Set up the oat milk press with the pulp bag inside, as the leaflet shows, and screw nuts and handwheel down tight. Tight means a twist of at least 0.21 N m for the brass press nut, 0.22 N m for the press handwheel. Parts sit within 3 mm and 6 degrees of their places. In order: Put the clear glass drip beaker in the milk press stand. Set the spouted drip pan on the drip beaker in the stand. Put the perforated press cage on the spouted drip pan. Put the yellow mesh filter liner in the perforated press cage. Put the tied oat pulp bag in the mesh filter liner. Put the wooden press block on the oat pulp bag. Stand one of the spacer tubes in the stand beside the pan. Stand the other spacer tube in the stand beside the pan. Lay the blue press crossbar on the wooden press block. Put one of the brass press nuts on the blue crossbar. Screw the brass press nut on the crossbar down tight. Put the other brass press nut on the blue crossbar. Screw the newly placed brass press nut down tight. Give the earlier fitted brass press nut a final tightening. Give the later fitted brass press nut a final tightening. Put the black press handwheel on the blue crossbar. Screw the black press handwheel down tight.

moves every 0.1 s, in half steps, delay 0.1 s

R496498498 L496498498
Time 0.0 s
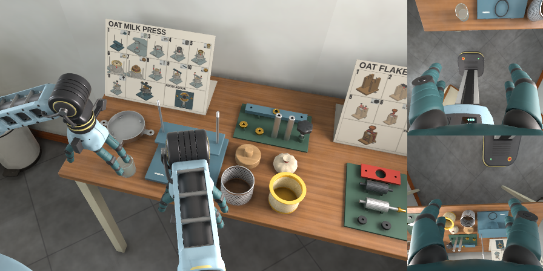C553 R494680338500600500404500528112t519434631i519566631m481566631r481434631e498636262 L436683372500600500596500472112t519566631i519434631m481434631r481566631e365659371

B503499499
B511495497
B522491495
B532486492
B541482489
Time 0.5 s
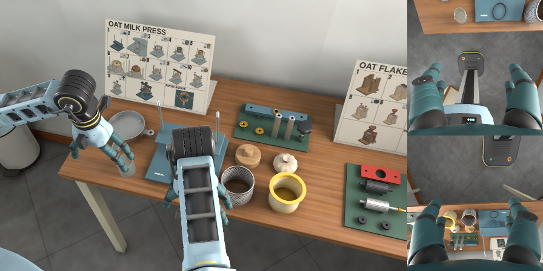C553 R500680342500600500404500529112t519434631i519566631m481566631r481434631e504636267 L441683377500600500596500471112t519566631i519434631m481434631r481566631e372659378

B549479487
B554477486
B556476486
B555476486
B553477486
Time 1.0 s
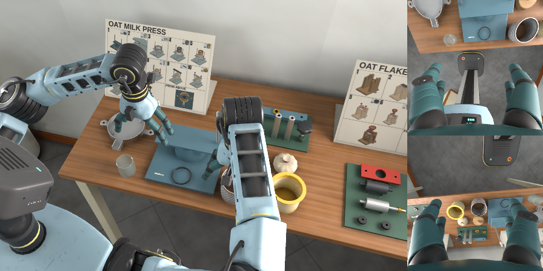C553 R523680360500600500406500534112t519434631i519566631m481566631r481434631e522636284 L466683398500600500594500466112t519566631i519434631m481434631r481566631e396659401

R495498496 L495498496 B548479487
B542482489
B533486492
B523490495
B511495497
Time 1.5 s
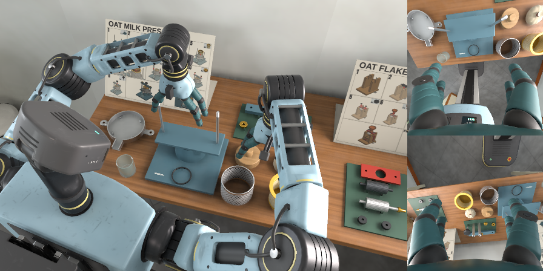C553 R540681372500600500407500537112t519434631i519566631m481566631r481434631e536636296 L485683412500600500593500463112t519566631i519434631m481434631r481566631e414659417

hold
hold
hold
hold
hold
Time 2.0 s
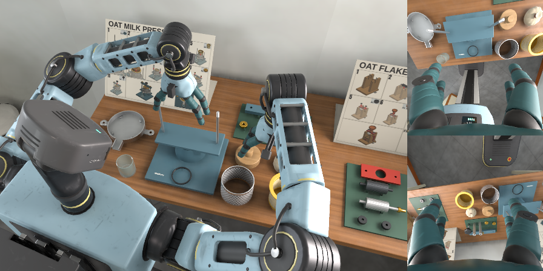C553 R540680372500600500407500538112t519434631i519566631m481566631r481434631e537636296 L485683411500600500593500463112t519566631i519434631m481434631r481566631e415659418

hold
hold
hold
L485508498t500492500i500508500m500508500r500492500e485498507
L475524501t500488500i500512500m500512500r500488500e469494514
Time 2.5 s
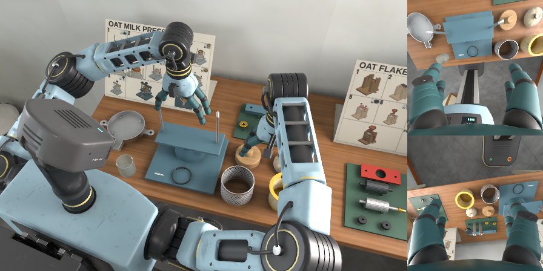C553 R540680372500600500407500538112t519434631i519566631m481566631r481434631e537636296 L485683412500600500593500463112t519564631i519435631m481435631r481565631e415659418

L453550503500498500500t500488500i500512500m500512500r500488500e438490526
L432572504500496500500t500489500i500511500m500511500r500489500e414490531
L410594503500494500500t500489500i500511500m500511500r500489500e399506538
L397606504498492501500t500490500i500511500m500511500r500489500e391528541
L391614506498492501500t500494500i500510500m500510500r500490500e390546539
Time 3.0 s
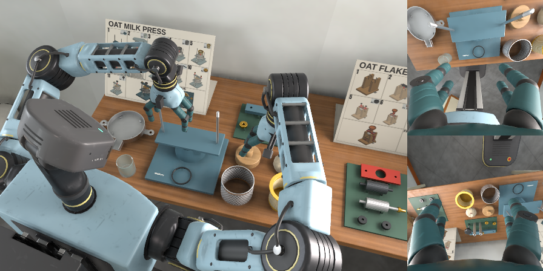C553 R540680372500600500407500538112t519434631i519566631m481566631r481434631e537636296 L472698413500600501594500465076t519545631i519453631m481453631r481547631e398659425

L391616506498492501500t500497500i500503500m500503500r500497500e390554532
L392618503498492501500t500492500i500511500m500511500r500489500e391556522
L392618503498492501500t500482497i500525496m500525496r500475496
L392616503498492501500t500501500i500499500m500499500r500501500
L393614505498492501500t500507500i500492500m500492500r500508500e395568496
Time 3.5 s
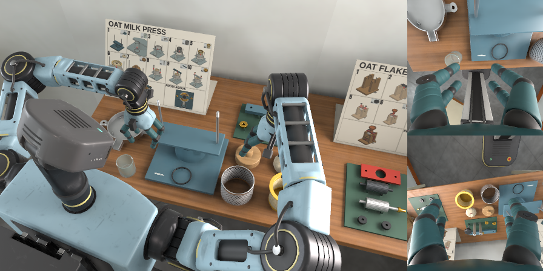C553 R540680372500600500407500538112t519434631i519566631m481566631r481434631e537636296 L450723414501600500596500471044t519532630i519471630m481471630r481529630e375670429

L398610506500492500500
L409600504
L428578502501496502500
L451554500
L471528499
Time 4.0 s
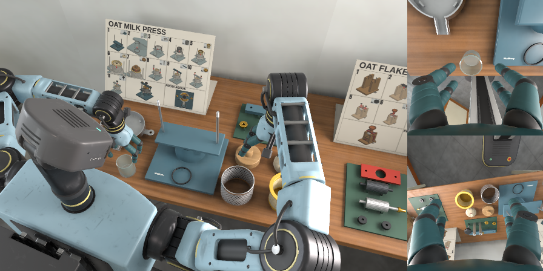C553 R540680372500600500407500538112t519434631i519566631m481566631r481434631e537636296 L433742415501600500597500475067t519542631i519458631m481458631r481542631e357681426

hold
hold
L497500499
hold
hold
L499500498
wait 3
L501512497
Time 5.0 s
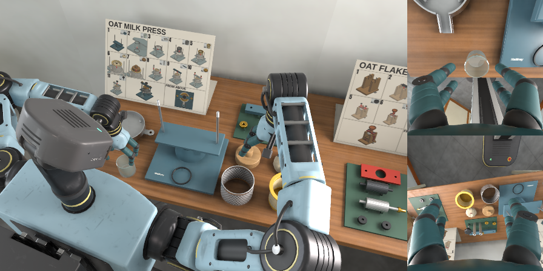C553 R540680372500600500407500538112t519434631i519566631m481566631r481434631e537636296 L431744415500600500597500475067t519542631i519458631m481458631r481542631e356682425

L503528498
L504546500499500498500
L504556502
L502556499
L499548498
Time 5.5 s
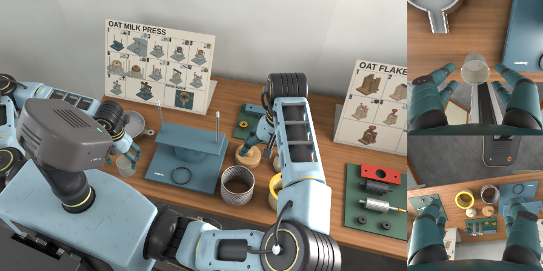C553 R540680372500600500407500538112t519434631i519566631m481566631r481434631e537636296 L432752416500600500597500475067t519542631i519458631m481458631r481542631e357686426

L499530498
hold
hold
L499500498
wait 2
Lt500488500i500512500m500511500r500488500
Lm500512500
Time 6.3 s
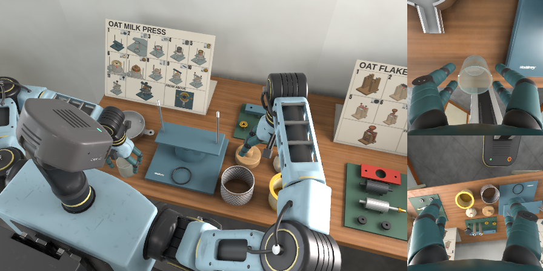C553 R540680372500600500407500538112t519434631i519566631m481566631r481434631e537636296 L432756415501600500597499475067t519542631i519458631m481458631r481542631e358687426

Lt500488500i500512500m500512500r500488500
Lt500498500i500502500m500502500r500498500
Lt500494499i500508498m500508498r500492498
Lt500491498i500514497m500513497r500487497
Lt500488498i500518496m500517496r500483496
Li500516496
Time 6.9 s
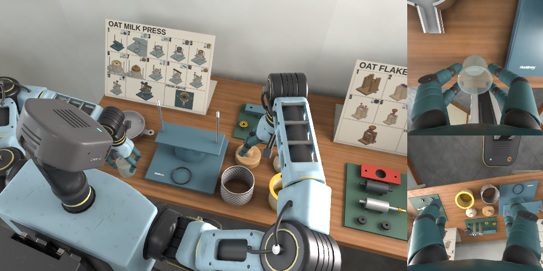C553 R540680372500600500407500538112t519434631i519566631m481566631r481434631e537636296 L432756415501600500597499475040t519528631i519471631m481472631r481528631e358687426

L499490498t500490498
L499478498
L511460495
L534446491
Re499500503 L568442484e574472525
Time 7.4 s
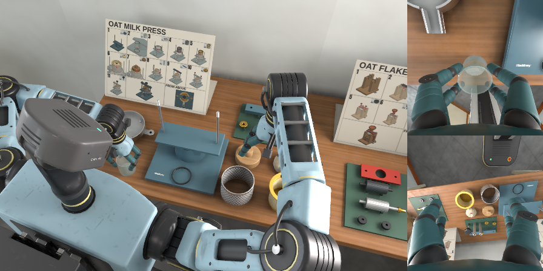C553 R540680372500600500407500538112t519434631i519566631m481566631r481434631e537636296 L434751415501600500597499475039t519527631i519472631m481472631r481527631e359685427

L606448478e614476529
L635464472e647480525
L652480468
L652492468
L645502473
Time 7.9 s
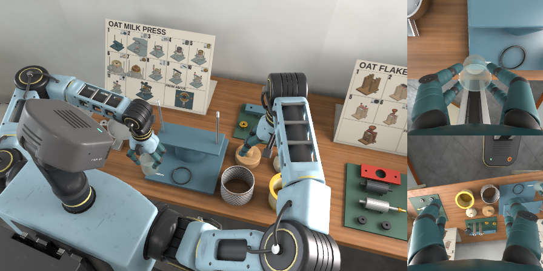C553 R540680372500600500407500538112t519434631i519566631m481566631r481434631e536636296 L460744410500600500597500475039t519527631i519472631m481472631r481527631e387682431

L622508477
L589510485
L555508490
L526504496
hold
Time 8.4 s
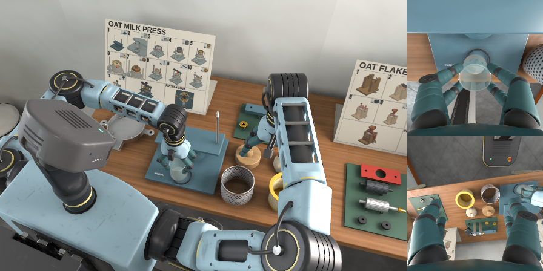C553 R540680372500600500407500538112t519434631i519566631m481566631r481434631e536636296 L479746407500600500597500475039t519527631i519472631m481472631r481527631e405684428

hold
hold
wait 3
L496498500
hold
hold
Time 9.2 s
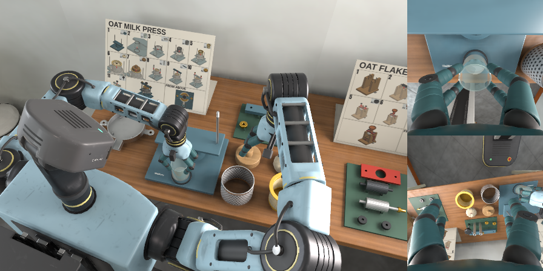C553 R540680372500600500407500538112t519434631i519566631m481566631r481434631e537636296 L479746407501600500597499475039t519527631i519472631m481472631r481527631e405684428

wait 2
L497502499502500499500
L500506500
L500510500
L500512500502500499500
L499512498
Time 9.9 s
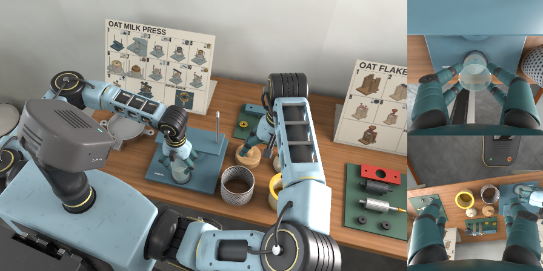C553 R540680372500600500407500538112t519434631i519566631m481566631r481434631e537636296 L479747408501600500597499475039t519527631i519472631m481472631r481527631e405684428

L499512498
L497512499
L497512499
Li501515497m501514497r501486497
Li501515497m501514497r501486497
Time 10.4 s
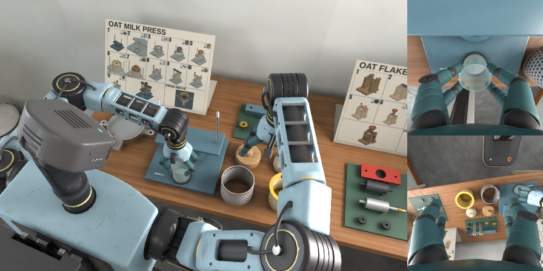C553 R540680372500600500407500538112t519434631i519566631m481566631r481434631e537636296 L479750408501600501597499475039t519527631i519472631m481472631r481527631e405685427

Li501514497m501514497r501486497
Li501514496m501514496r501486496
Li501514496m501514496r501486496
Li501514496m501514496r501486496
Lt499495499i501507499m501507499r501493499
Lt500499500i500500501m500500501r500500501
Lt500502500i500498500m500498500r500502500
Lt500504500i500496500m500496500r500504500
L497494499t500511500i500490500m500490500r500511500
L497478499t499514500i500486500m500486500r500514500
L490460499500496500500t499510500i500491500m500490500r500510500
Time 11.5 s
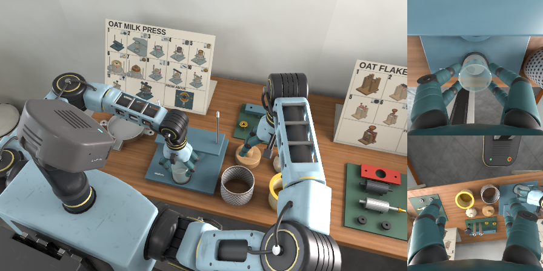C553 R540680372500600500407500538112t519434631i519566631m481566631r481434631e537636296 L479750408501600501597499475053t519535631i519465631m481466631r481534631e405685427

L478452499500492500500t499504500i500496500m500495500r500505500
L450452502500486500500m500499500r500501500
L411460507500478500500
L378466523500468500500
L360472543498458501500
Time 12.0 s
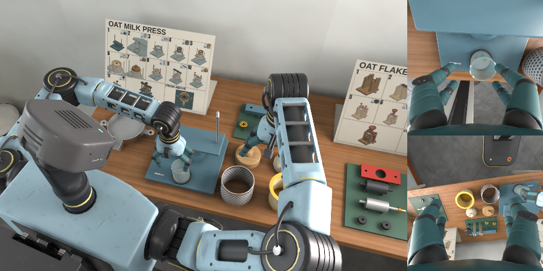C553 R540680372500600500407500538112t519434631i519566631m481566631r481434631e537636296 L471741408502600501599499483066t518542631i519459631m481459631r481541631e393681430

L359480569498452501500
L367490593497450502500
L382502614497452502500
L398516628498452504500
L412532636499454503500e426510479
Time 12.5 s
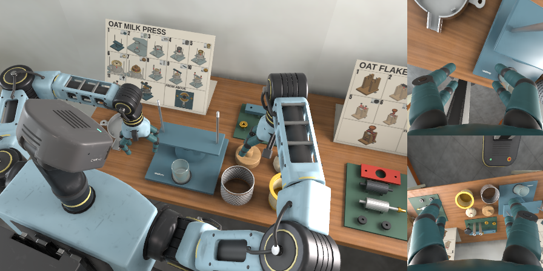C553 R540680372500600500407500538112t519434631i519566631m481566631r481434631e537636296 L444738425502600500599498516066t518542631i519459631m481459631r481541631e365681428

L421546639499454503500
L427552638501460502500
L434554634501466502500
L445550613503474501500
L459538586503482501500
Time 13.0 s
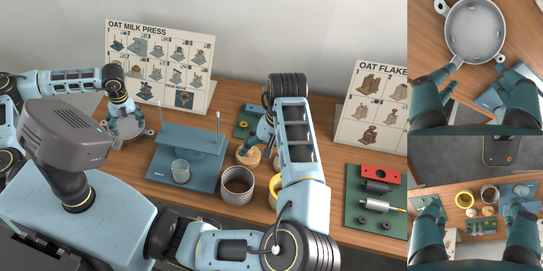C553 R540680372500600500407500538112t519434631i519566631m481566631r481434631e537636296 L429747453501600499590500544066t518542631i519459631m481459631r481541631e357685426

L474524553503490501500
L486512527
L492504510503498501500
L497502502
hold
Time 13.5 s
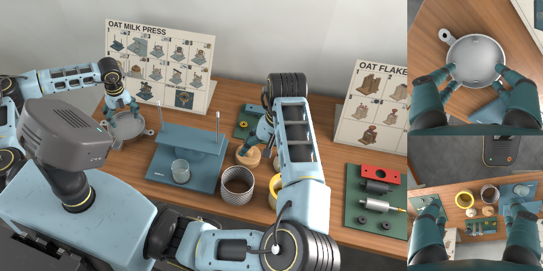C553 R540680372500600500407500538112t519434631i519566631m481566631r481434631e537636296 L425751462501600500587500549066t518542631i519459631m481459631r481541631e358686426

hold
hold
hold
L501498497
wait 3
L499512498t500506500i500494500m500494500r500506500
L499526498t500508500i500492500m500492500r500508500
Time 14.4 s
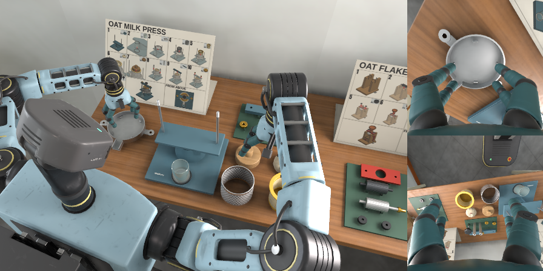C553 R540680372500600500407500538112t519434631i519566631m481566631r481434631e537636296 L425752462501600500587499549068t518543631i519458631m481458631r481542631e358686426

L500546500m500493500
L500558500t500503500
L500556500
L499546498
L499528498
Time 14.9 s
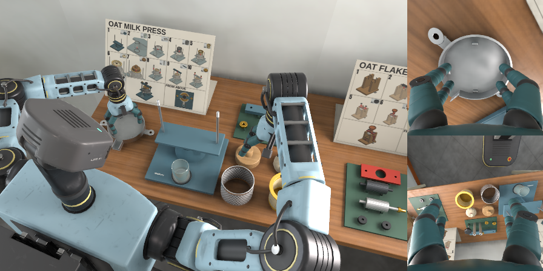C553 R540680372500600500407500538112t519434631i519566631m481566631r481434631e537636296 L425762463500600500587500549082t518549631i519451631m481451631r481549631e359690427

hold
L499504498
hold
hold
Lt500512500i500488500m500488500r500512500
Lt500514500i500484500m500484500r500516500
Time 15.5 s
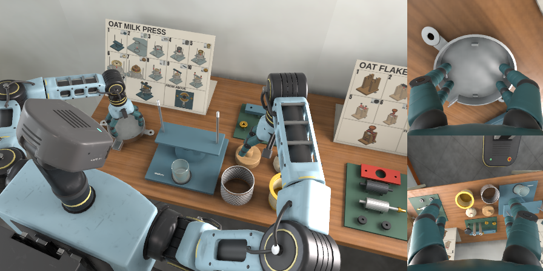C553 R540680372500600500407500538112t519434631i519566631m481566631r481434631e537636296 L425764463501600500587499549082t518550631i519451631m481451631r481549631e360691427

Lt500513500
Lt500510499i500489499m500489499r500510499
Lt500512497i500487497m500487497r500512497
Lt501514496i500485495m500485495r500513496
Lt501515495i500483494m500483494r500515495
Lt501517494i500480493m500481493r500517494
Lt501518493i500478492m500478492r500518493
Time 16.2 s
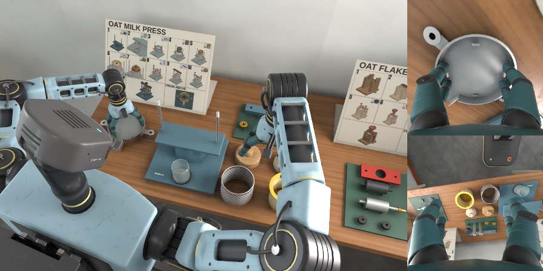C553 R540680372500600500407500538112t519434631i519566631m481566631r481434631e537636296 L425764463500600500587500549094t518556634i519446635m481446635r481556634e360691427

Lt501519492i500476491m500476491r500520492
Lt501521491i500474490m500474490r500521492
Lt501523491i500472489m500472489r500523491
Lt501510496i500472488m500472488r500524490
Lt501516493
hold
Lt501520491r500526489
Lt502524490
Lt502528488
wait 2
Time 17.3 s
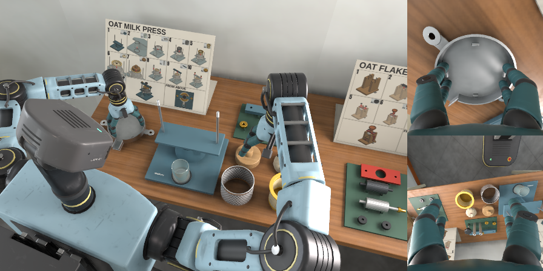C553 R540680372500600500407500538112t519434631i519566631m481566631r481434631e537636296 L425764463500600500587500549094t518556632i519446634m481446634r481556634e360691427

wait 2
L500486500
L502464499
L511422498
L523384495e509454506
L538354493e521442508
L547340492
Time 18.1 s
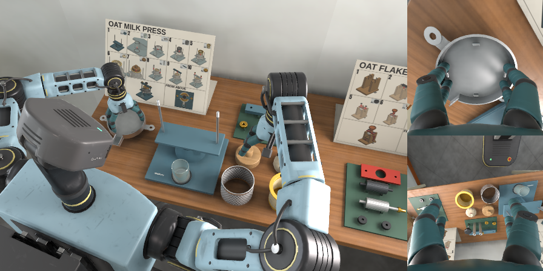C553 R540680372500600500407500538112t519434631i519566631m481566631r481434631e537636296 L427751463501600501587499550094t518557632i519447634m481447634r481557634e360685427

L551334492
L554332493
L556332492
L562336486
L573348474
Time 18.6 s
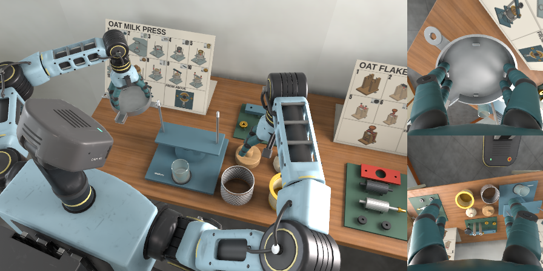C553 R540680372500600500407500538112t519434631i519566631m481566631r481434631e537636296 L438718462501600500587499550094t518557632i519447635m481447634r481557634e370672429

L587364461
L605392441
L620424424
L629462408
L632488401
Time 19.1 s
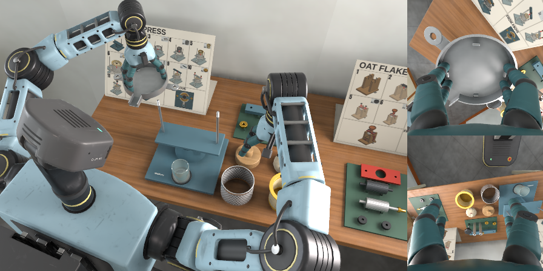C553 R540680372500600500407500538112t519434631i519566631m481566631r481434631e536636296 L458695452500600500587500549094t518557632i519447635m481447634r481557634e391662427

L626510400e604488472
L616524406
L589528427
L560526449
L530518472
